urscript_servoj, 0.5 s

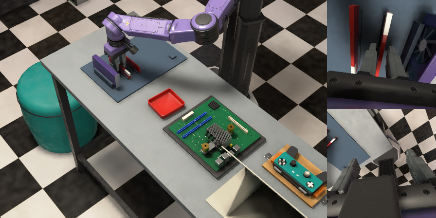R joints 146 -5 31 67 16 -97 60, 544 -41 333, 0 0 -100, 0 -100 0, 94. L joints 78 52 92 87 -67 -98 1, 554 286 41, 0 0 -100, 90 43 0, 22. Torso joints 778. Base. Camera 733 1596 1325, -17 -62 -76, -96 27 0
servoj([2.5430, -0.0834, 0.5431, 1.1740, 0.2764, -1.6918, 1.0537]) # right
rq_move(0) # right
servoj([1.3563, 0.9022, 1.6033, 1.5189, -1.1717, -1.7180, 0.0218]) # left
rq_move(195) # left
set_torso([0.778])
set_base([0.000, 0.000, 0.0000])

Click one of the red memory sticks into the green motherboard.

servoj([1.3500, 0.8995, 1.5994, 1.5130, -1.1811, -1.7053, 0.0145]) # left
rq_move(255) # left
set_base([0.000, 0.000, 0.0002])
